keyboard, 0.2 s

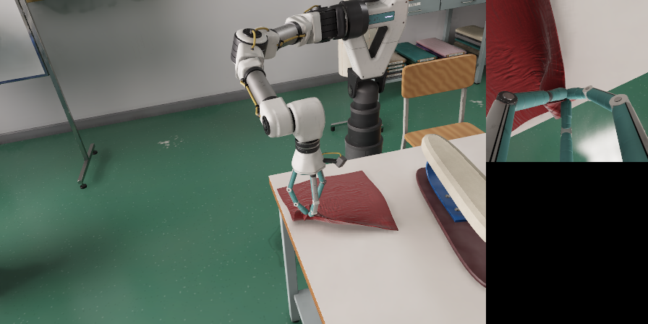R 95 713 838, 0 100 -1, -75 -1 -66, 0, tips 0 -5 199, 2 2 200, -11 5 199. Base. Camera 787, -7 53 84, 99 13 0

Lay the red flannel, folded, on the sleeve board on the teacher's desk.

> a10 r6 w35 k4 l1 z20
